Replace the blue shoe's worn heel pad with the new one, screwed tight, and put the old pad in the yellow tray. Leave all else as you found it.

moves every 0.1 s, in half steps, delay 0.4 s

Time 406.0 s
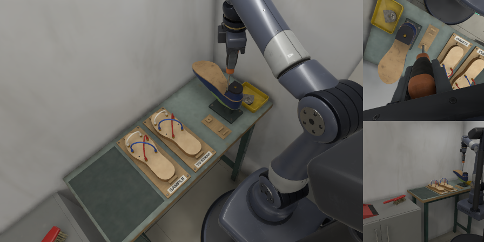C556 R528637389500600500504500400029e563598315

R480498478500464500500
R480498478500466500500
R479500476500466500500
R479502476500466500500
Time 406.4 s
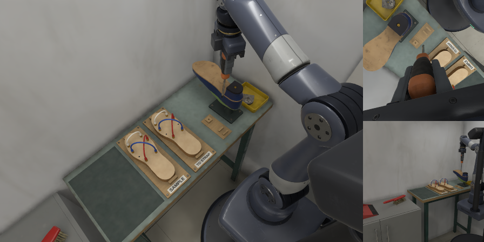C556 R523637384500600500531500405029e564598313

R477502475503466499500
R477502475503466499500
R475504474503464499500
R476504476501466498500
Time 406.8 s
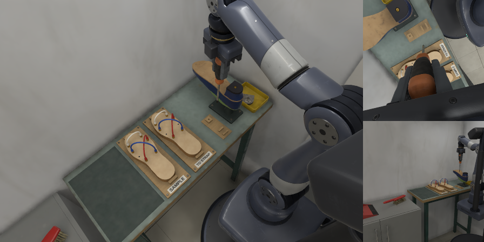C556 R518637379500600501555500416029e565598311

R479502476501466498500
R479500471503466499500
R476500472503466499500
R475502474503464499500
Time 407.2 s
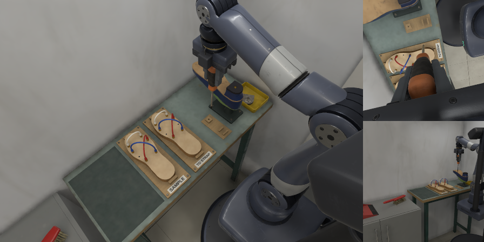C556 R513638373501600503575501434029e567598310

R477504475503466499500
R476504472503466499500
R473504475501466498500
R473502475501466498500
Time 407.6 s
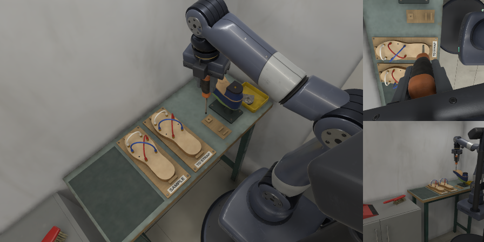C556 R508638367501600505590501456029e568598309

R472502472503464499500
R471506465506466501500
R464512461508466502500
R459516457510468503500
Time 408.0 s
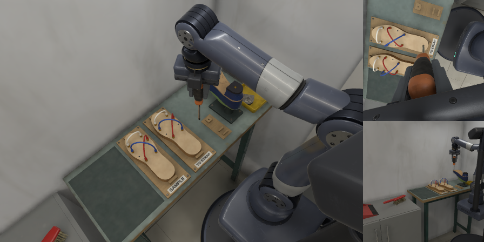C556 R502639361501600508598500481029e569598310

R455518452512470504500
R451518446515468506500
R451518446514468507500
R452518448512470506500
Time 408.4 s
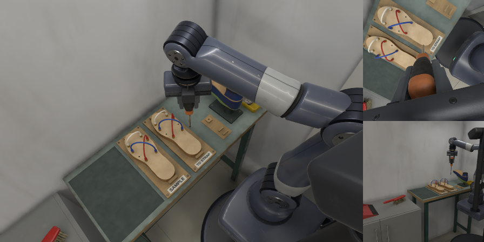C556 R494642352498599514600501507029e571598310

R450518448513470505500
R454520445515470506500
R457522444514470507500
R453524447514470507500
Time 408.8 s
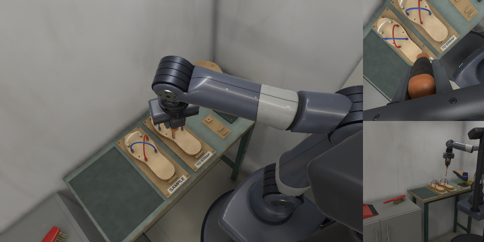C556 R483646340489597523595503531029e572598312

R449528447517470506500
R454532454518478509500
R461538462518484514500
R464546466520488517500
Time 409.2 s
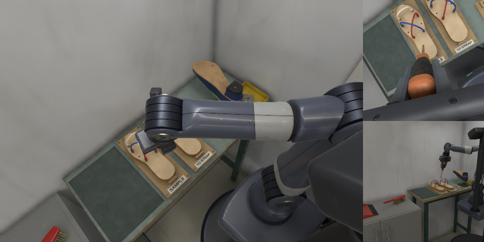C556 R472651328479593531585502552029e569598313

R464554466524492519500
R465556467523496521500
R466556465523496521500
R470554467523496521500
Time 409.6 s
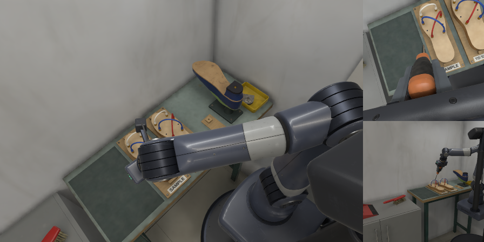C556 R463660319466585541577500563029e564598313

R473558466525494522500
R476560468525494522500
R478560473523496521500
R481562479525498522500
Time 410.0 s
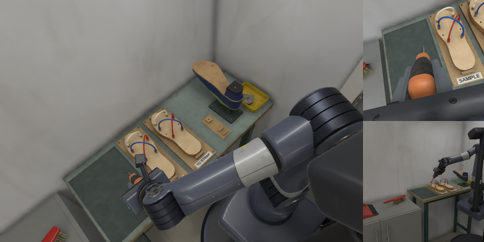C556 R455673311452569554575500566029e555598309

R487562486526498524500
R488560492524500524500
R496560500524500524500
R498560504526500524500
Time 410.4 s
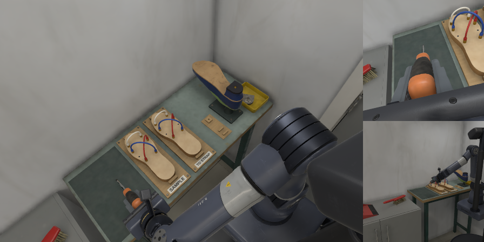C556 R450686304441549564573500568029e540602299

R497558501524502524500
R497562501521502520500
R496564500519502516500
R501552503512500511500
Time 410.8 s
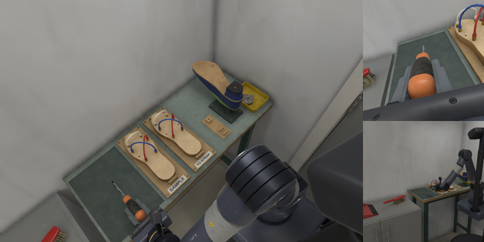C556 R448700303434525571573500569029e523612286

R501536503506500505500
R503518504
hold
hold
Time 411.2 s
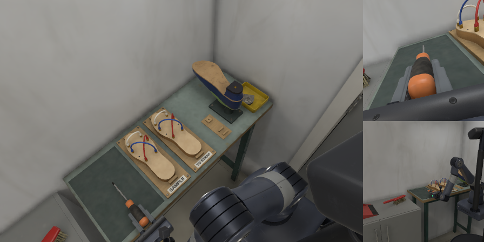C556 R447713303432507573574500568029e508628275

hold
hold
hold
hold
R503496504
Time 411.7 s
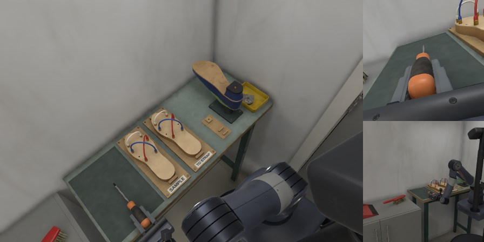C556 R447715303433506574574500568029e506631273

R504500502502500501500
R502500501
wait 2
R502500501
R502502501
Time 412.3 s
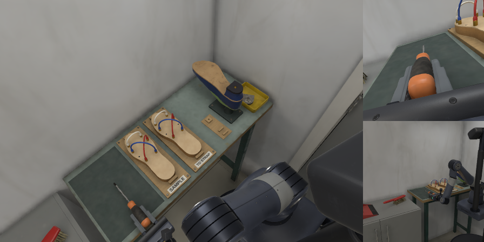C556 R447715304433505574574499568029e506631273

R502504501
R504506502
R504506502499500502500
R502504501
R502504501
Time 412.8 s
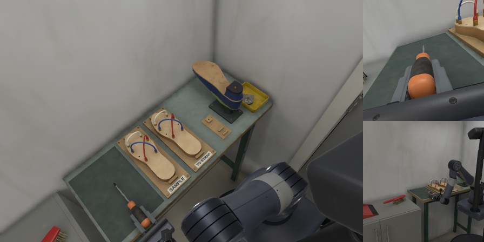C556 R447716304433505574574499568029e506631273

R501504503
R501504503
R502506501
R502506501
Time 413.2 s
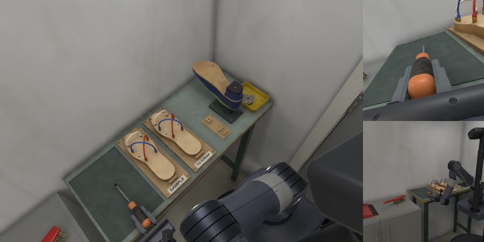C556 R448717304433505574574500568029e505632272

R500504500
R502500501
hold
hold
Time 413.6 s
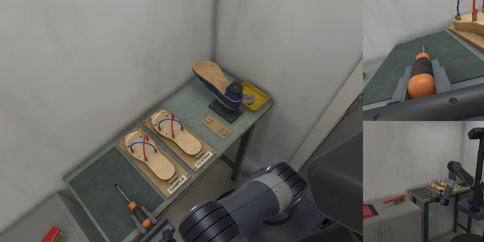C556 R448718304433505574574500568029e504634272

hold
hold
hold
R500500500498500499517
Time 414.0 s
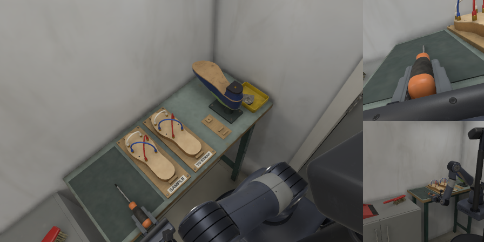C556 R448718304433505574574500568029e504633272

hold
hold
R502498501
hold
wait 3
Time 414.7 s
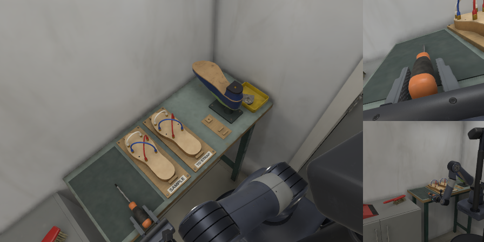C556 R448719304433506574574500568046e504633272

R501498503496500495500
R500498500489500490500
R501496503481500484500
R501496503477500479500
R501496503475500478500
R501496503475500478500
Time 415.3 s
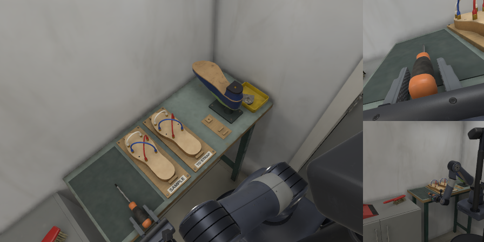C556 R448718304433509573574500568046e506630274

R502496501475500478500
R503498499476500476500
R503500499474500476500
R502500501473500477500
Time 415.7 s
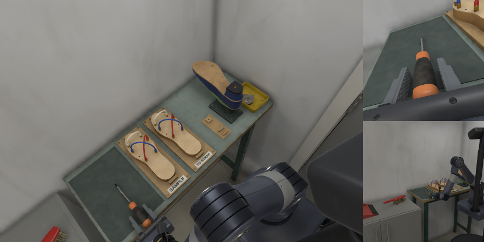C556 R447718304436531570574500568046e513620281

R502498501475500478500
R504500500475500478500
R504502500475500478500
R503502499475500478500
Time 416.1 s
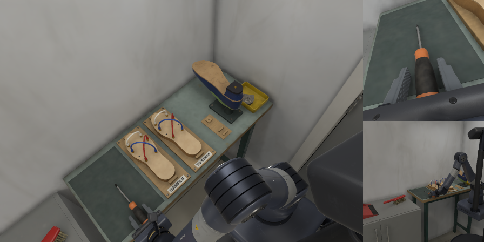C556 R448718304444554562574499568046e520612290

R501502498475500478500
R503504499475500478500
R504504497475500478500
R504504497476500476500
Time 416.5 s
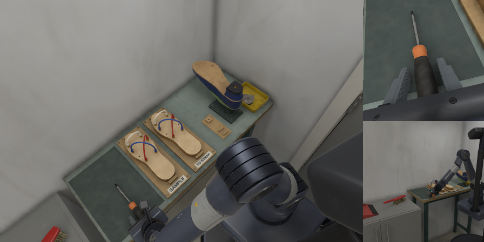C556 R448718303453571552574500568046e523609295

R505504498474500476500
R505504498475500478500
R504502497480500483500
R503502499486500488500
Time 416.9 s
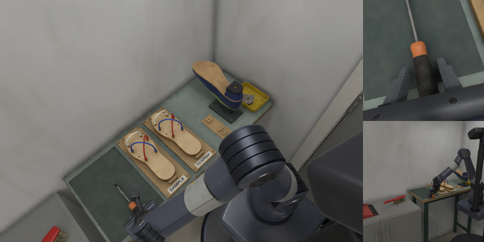C556 R449719303468588535574500568046e524608301

R503500499492500494500
hold
hold
hold
